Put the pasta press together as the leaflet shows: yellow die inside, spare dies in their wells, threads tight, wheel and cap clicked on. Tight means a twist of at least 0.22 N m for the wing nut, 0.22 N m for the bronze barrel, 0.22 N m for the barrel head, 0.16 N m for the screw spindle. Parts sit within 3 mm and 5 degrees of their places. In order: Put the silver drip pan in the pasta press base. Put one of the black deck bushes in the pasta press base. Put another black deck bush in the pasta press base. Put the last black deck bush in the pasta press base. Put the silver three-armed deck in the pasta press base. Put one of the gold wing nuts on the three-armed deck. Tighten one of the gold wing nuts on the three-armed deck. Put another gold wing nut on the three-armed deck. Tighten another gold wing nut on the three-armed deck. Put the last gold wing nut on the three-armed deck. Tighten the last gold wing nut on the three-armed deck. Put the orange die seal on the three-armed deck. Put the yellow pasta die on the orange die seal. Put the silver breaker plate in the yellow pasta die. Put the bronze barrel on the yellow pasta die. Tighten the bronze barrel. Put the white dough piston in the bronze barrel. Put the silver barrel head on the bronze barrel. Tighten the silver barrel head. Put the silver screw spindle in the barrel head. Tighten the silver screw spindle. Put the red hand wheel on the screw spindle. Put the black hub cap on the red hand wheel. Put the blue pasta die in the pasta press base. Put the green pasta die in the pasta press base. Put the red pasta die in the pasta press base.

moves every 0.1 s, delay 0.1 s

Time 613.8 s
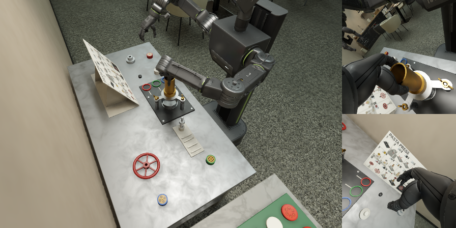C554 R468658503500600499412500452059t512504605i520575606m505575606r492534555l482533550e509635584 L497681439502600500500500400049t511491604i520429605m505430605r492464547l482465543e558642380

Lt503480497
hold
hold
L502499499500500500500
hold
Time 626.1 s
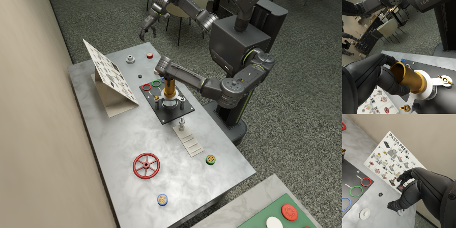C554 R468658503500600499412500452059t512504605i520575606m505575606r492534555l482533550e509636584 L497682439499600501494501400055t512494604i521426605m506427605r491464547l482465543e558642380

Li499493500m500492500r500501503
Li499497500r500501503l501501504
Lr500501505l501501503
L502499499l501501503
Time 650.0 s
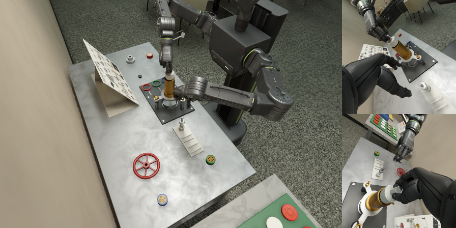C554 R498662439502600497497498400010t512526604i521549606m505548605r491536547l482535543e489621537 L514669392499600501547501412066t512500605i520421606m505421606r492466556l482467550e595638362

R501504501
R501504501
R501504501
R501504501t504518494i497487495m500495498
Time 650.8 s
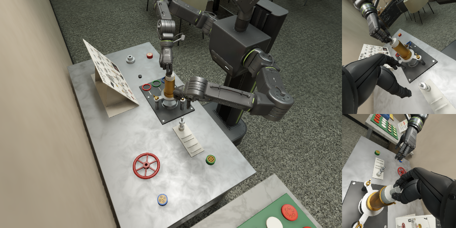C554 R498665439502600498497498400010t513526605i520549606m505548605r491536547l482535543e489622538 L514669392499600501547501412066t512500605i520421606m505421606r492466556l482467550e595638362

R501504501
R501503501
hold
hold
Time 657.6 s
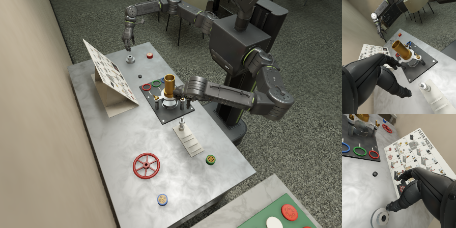C554 R433691531501600499470500404070t513498605i520580605m505581605r491534555l482533550e505649583 L514669393499600501547501412066t512500605i520421606m505421606r492466556l482467550e595637362

R476536535501504501500
R483541524501504501500
R491542513501504501500
R496536505
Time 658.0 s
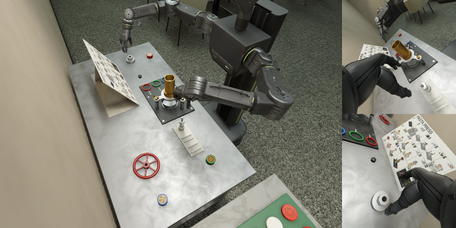C554 R425702542501600499466499406081t512492604i520587605m505587605r491534555l482533550e502651581 L514669393499600501547501412066t512500605i520421606m505421606r492466556l482467550e595637362

R500528501
R501517500500502500500
R502509500500501500500
hold
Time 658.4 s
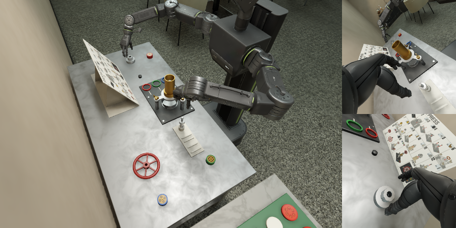C554 R424711543501600499464500407081t512492604i520587605m505587605r491534555l482533550e501654580 L514669393499600501547501412066t512500605i520421606m505421606r492466556l482467550e595637362

hold
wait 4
R502498499
R502498498
hold
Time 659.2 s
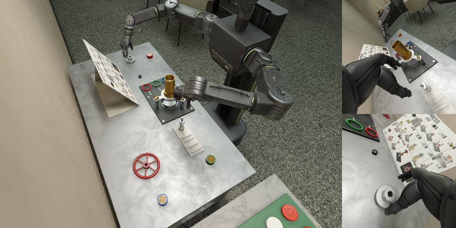C554 R425712543501600499464500407081t512492604i520587605m505587605r491534555l482533550e502654580 L514669393500600501547501412066t512500605i520421606m505421606r492466556l482467550e595637362

hold
hold
R500503500t500499500i500501500m500501500
R500509501
R500515501e495501495
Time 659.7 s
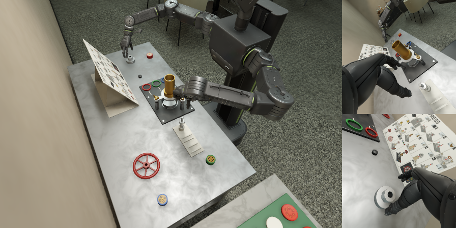C554 R424713543501600499464500407081t512491604i520587605m505587605r491534555l482533550e501654579 L514669393499600501547501412066t512500605i520421606m505421606r492466556l482467550e595637362

R500520501
R500522500
R500525499
R500524499
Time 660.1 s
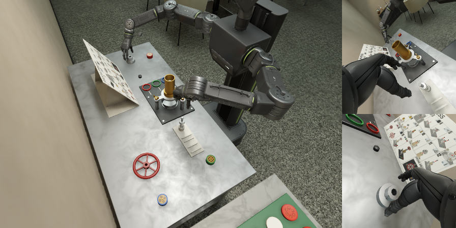C554 R424718543501600499464500407081t512491604i520586605m505587605r491534555l482533550e500655578 L514669393499600501547501412066t512500605i520421606m505421606r492466556l482467550e595637362

R501522499
R501517500
R501513500
R501507500
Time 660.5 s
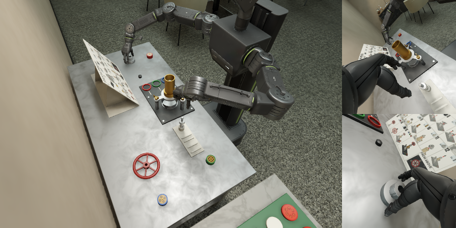C554 R424726543501600499464500407081t512491604i520586605m505587605r491534555l482533550e499657576 L514669393500600501547501412066t512500605i520421606m505421606r492466556l482467550e595637362

hold
hold
hold
Rt500503501i500498500m500497500
Rt500508501i500493500m500492500
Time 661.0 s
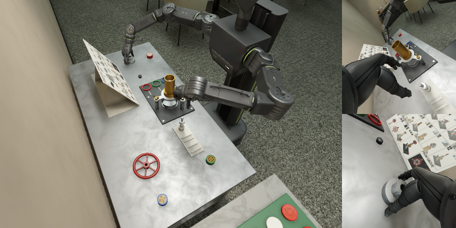C554 R424727543501600499464500407081t512492604i520586605m505587605r491534555l482533550e498658576 L514669393499600501547501412066t512500605i520421606m505421606r492466556l482467550e595637362

Rt500512501i500490500m500488500
Rt500511500m500488500
Rt500497499i500492499m500488500
Rt501500500i499500500m500499500
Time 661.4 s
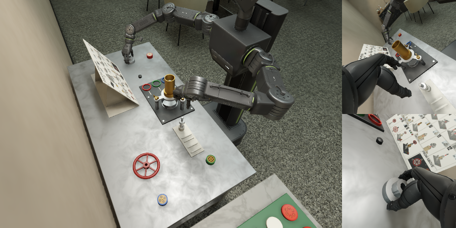C554 R424727543501600499464500407062t513502605i520577606m505576605r491534555l482533550e498658576 L514669393500600501547501412066t512500605i520421606m505421606r492466556l482467550e595637362

Rt500512501i499497501m500497500r500500499l500500499
Rt501526500i499493501m500496499r500500498l501500498
Rt501525499i500490500m500490498
Ri500487500m500487498r500500498l501500498
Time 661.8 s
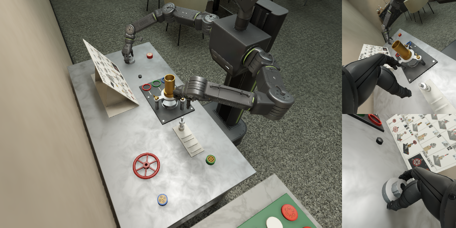C554 R424727543501600499464500407059t513504605i520575606m505574605r491534553l483533548e498658576 L514669393500600501547501412066t512500605i520421606m505421606r492466556l482467550e595637362

Ri499487499r500500498l500500498
Rr500500498l500500498
Rr500500498l500500498
hold
Rr500500498l500500498
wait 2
R502489499r500501498l500501499
R503478499
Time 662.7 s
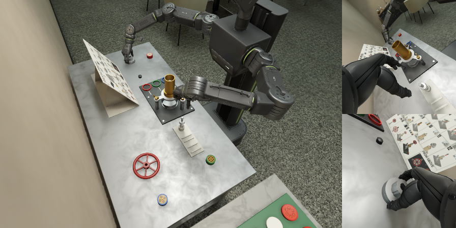C554 R424727543501600499464500407059t513503605i520574605m505574605r491534549l482533544e498658576 L514669393500600501547501412066t512500605i520421606m505421606r492466556l482467550e595637362

R505465496
R509456493500498500500
R515453483500494500500
R521454474501489500500
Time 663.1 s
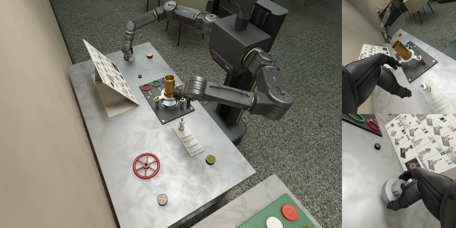C554 R425719542501600499464500407059t513503605i520574605m505573605r492535548l482534544e500655578 L514669393500600501547501412066t512500605i520421606m505421606r492466556l482467550e595637362

R527459464500485500500
R531463458500482500500e502489502 Le499500501
R534466456500481500500e500489500
R536467455500481500500
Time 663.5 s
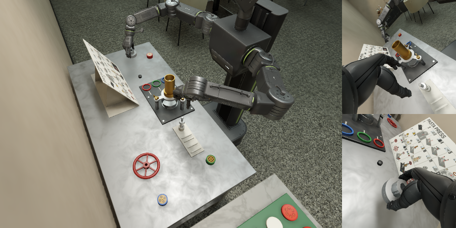C554 R433705531500600500480500402059t513503605i520574605m505573605r492535548l482534544e503651581 L514669393500600501547501412066t512500605i520421606m505421606r492466556l482467550e595637362

R536467455500480499500
R536468455500480499500
R536467455500480499500
R536468455500480499500
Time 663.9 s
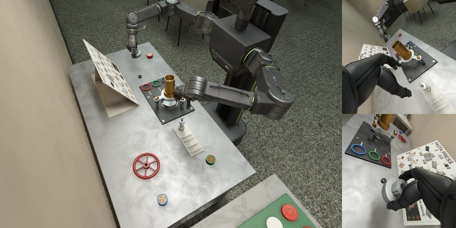C554 R442696518500600500498500400059t513503605i520574605m505573605r492535548l482534544e503649581 L514669393500600501547501412066t512500605i520421606m505421606r492466556l482467550e595637362

R536467455500480499500e488486483
R536467455500480499500
R535467454499480499500
R535468454499480500500
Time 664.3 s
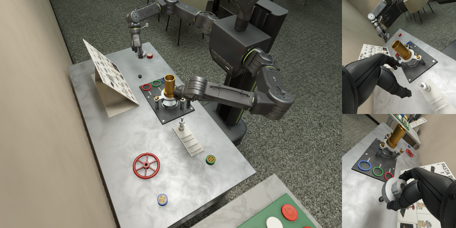C554 R453686504500600501519501402059t513503605i520574605m505573605r492535548l482534544e499646577 L514669393500600501547501412066t512500605i520421606m505421606r492466556l482467550e595637362

R534469454500480500500
R533469454500480500500
R533469455500480499500e484480465
R534470455499480499500e485480464
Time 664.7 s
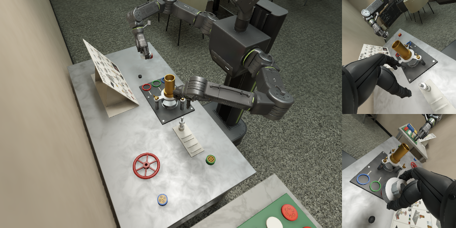C554 R464675488500600501542501409059t513503605i520574605m505573605r492535548l482534544e493639566 L514669393500600501547501412066t512500605i520421606m505421606r492466556l482467550e595637362

R536473454500480499500e486480461
R537477453500479500500e486483457
R538483452500478500500e487486453
R539490450499477500500e488489450
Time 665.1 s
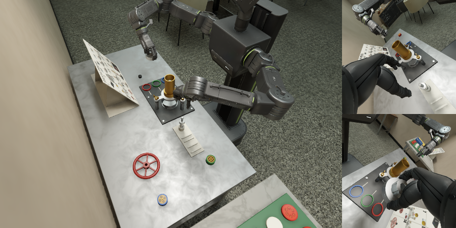C554 R473667475500600501559501419059t513503605i520574605m505573605r492535548l482534544e490634557 L514669393500600501547501412066t512500605i520421606m505421606r492466556l482467550e595637362

R539496449499477499500e489492446
R538499448499477499500e491494443
R538501448500477499500e494496439
R537501449500477500500e499494437
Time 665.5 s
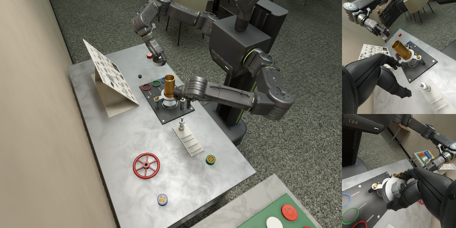C554 R485665458500600501578500437059t513503605i520574605m505573605r492535548l482534544e486631541 L514669393500600501547501412066t512500605i520421606m505421606r492466556l482467550e595637362

R534503453500479500500e503492440
R529506459499482500500e506491447
R521511471499487500500e505496463
R512514484e502502478
